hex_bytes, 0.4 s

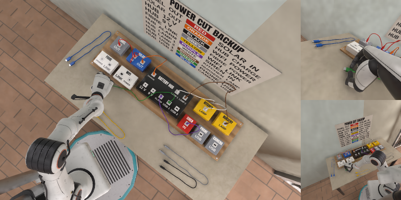R -326 1278 299, -24 95 19, 34 -10 94, 1, tips 24 49 154, 26 81 156, 9 62 91, -14 59 81, -31 59 73. Base. Camera 1277, 0 99 15, 100 0 0

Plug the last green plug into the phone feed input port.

8088007D6800800800FFB8038287EC8097DA7EB8008177EF7FB80C7F0800800800800800800
